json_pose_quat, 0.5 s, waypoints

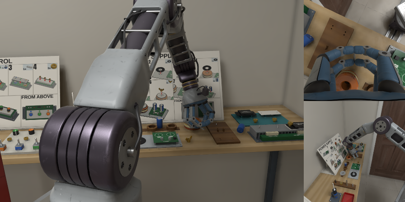R 918 48 39, -18 -41 -90, -88 47 -4, 0, tips 19 -6 129, 18 4 129, -18 8 131, -18 -8 131. Base. Camera -15 -300 476, 81 49 -32, 51 -86 -2
{"arm": {"position": [0.918, 0.048, 0.039], "rotation": [0.186, 0.498, -0.837, 0.132], "gripper": 0.000, "thumb": [0.019, -0.006, 0.129], "index": [0.018, 0.004, 0.129], "middle": [-0.018, 0.008, 0.131], "ring": [-0.018, -0.008, 0.131]}, "base": [0.000, 0.000, 0.000]}

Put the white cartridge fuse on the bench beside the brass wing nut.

{"arm": {"position": [0.873, 0.148, 0.050], "rotation": [0.190, 0.376, -0.903, 0.088], "thumb": [0.019, 0.001, 0.125], "index": [0.018, -0.008, 0.121], "middle": [-0.018, -0.007, 0.121], "ring": [-0.018, 0.007, 0.121]}}
